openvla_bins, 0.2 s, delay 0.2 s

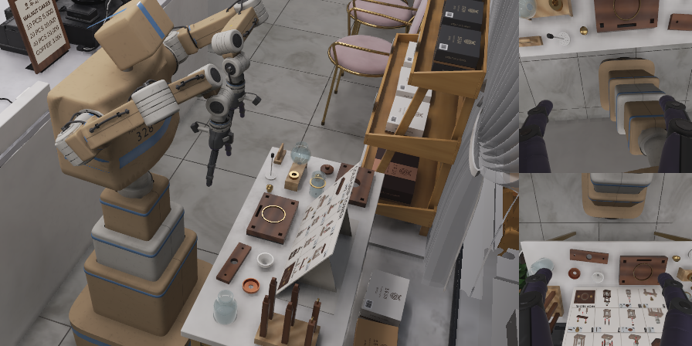R -120 -20 1750, -5 75 66, 34 -61 72, 126, tips 0 -74 146, 0 74 147. L -84 -157 1948, -5 75 66, -34 61 -72, 126, tips 0 75 146, 0 -74 147. Base. Camera 1483, 5 -75 -66

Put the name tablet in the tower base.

122 139 122 128 128 128 255 128 128 128 128 128 128 136 120 133 129 114 116 219 128 119 128 128 137 128 128 128 128
